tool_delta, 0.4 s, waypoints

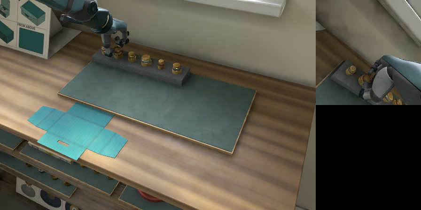R -150 531 773, 0 100 0, 55 0 84, 15, tips 17 25 107, 17 67 108, 6 44 68. Camera 584, -4 71 71, 100 5 0

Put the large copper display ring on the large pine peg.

R500458441500500500509t499495500i499507500m500500505
